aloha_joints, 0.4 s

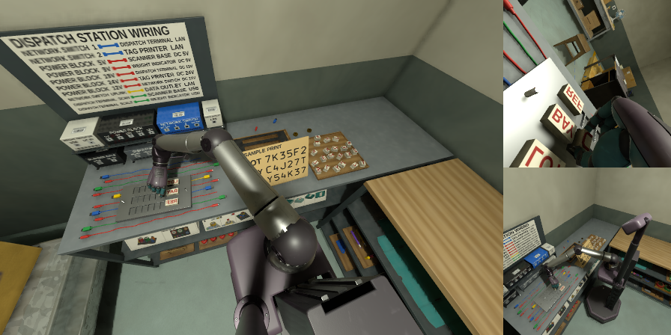R joints -20 79 34 43 11 84 -149, 483 422 48, -7 41 -91, -99 11 13, 12, tips 15 29 124, 15 66 125, 6 45 63, -10 43 56, -22 42 51. Torso joints 758. Base. Camera 11 133 772, 53 -18 -83, -32 -95 0
[-0.342, 1.386, 0.591, 0.753, 0.184, 1.465, -2.606, 0.13, 0.015, 0.029, 0.124, 0.015, 0.066, 0.125, 0.006, 0.045, 0.063, -0.010, 0.043, 0.056, -0.022, 0.042, 0.051, 0.758, 0.000, 0.000, 0.000]

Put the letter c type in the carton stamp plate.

[-0.347, 1.392, 0.577, 0.747, 0.170, 1.462, -2.602, 0.00, 0.017, 0.044, 0.120, 0.017, 0.050, 0.120, 0.006, 0.045, 0.063, -0.010, 0.043, 0.056, -0.021, 0.042, 0.051, 0.758, 0.000, 0.000, 0.000]
